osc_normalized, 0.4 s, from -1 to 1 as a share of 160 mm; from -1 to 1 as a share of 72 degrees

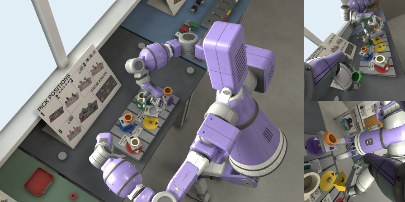R 375 101 155, -21 55 -81, -94 -34 1, 60, tips 17 9 124, 24 84 126, 7 83 125, -10 43 56. L 428 380 180, 0 1 -100, -58 81 0, 31, tips 15 -22 124, 23 -68 125, 6 -68 125, -11 -43 55. Base. Camera 32 742 1623, 22 -40 -89, -85 -52 2

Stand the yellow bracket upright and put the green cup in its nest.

[0.000, 0.007, -0.193, 0.000, 0.000, 0.000, 0.06, -0.007, -0.001, -0.001, 0.000, 0.000, 0.000, 0.000, 0.000, 0.000, 0.000, 0.000, 0.000, 0.000, 0.000, 0.000, 0.000, 0.000, 0.000, 0.67, 0.000, 0.000, 0.000, 0.000, 0.000, 0.000, 0.000, 0.000, 0.000, 0.000, 0.000, 0.000, 0.000, 0.000, 0.000]
